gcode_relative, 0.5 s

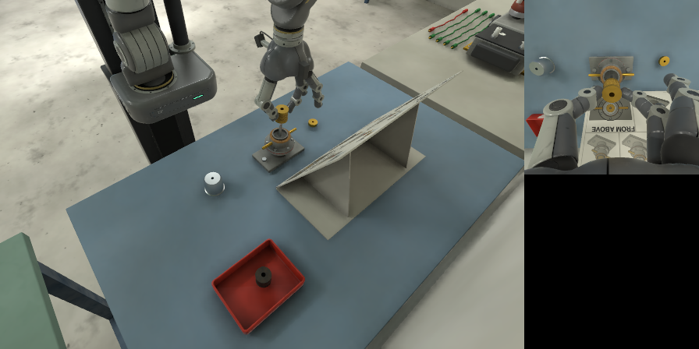R 455 197 169, 0 0 -100, 0 100 0, 27, tips 0 -26 176, 30 95 176, 0 24 178, -30 95 176. Camera 878 -164 631, -49 35 -80, 57 82 1

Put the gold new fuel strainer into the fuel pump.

G91 G1 X-0.5 Y-0.3 Z-11.4 A0.0 B0.0 C0.0 S12.3
